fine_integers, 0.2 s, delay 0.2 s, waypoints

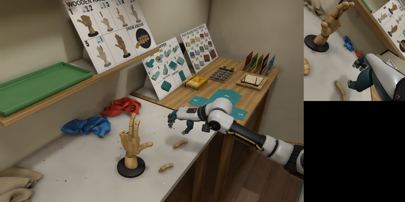R 542 -409 112, 37 -7 -93, 91 22 34, 47, tips 15 18 124, 21 78 125, 4 82 125, -12 79 121, -28 81 109. Base. Camera 112 369 761, 51 -70 -50, -81 -59 0
54225,-40870,11213,17604,21682,2527,4664,1508,1832,12428,2051,7812,12534,412,8179,12536,-1232,7934,12147,-2792,8149,10936,0,0,0

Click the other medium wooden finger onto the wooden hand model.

54393,-42900,8820,21321,20421,2368,3873,1510,2553,12284,2049,7319,12478,415,7817,12481,-1230,7502,12149,-2799,7733,10939,-40,-62,-6
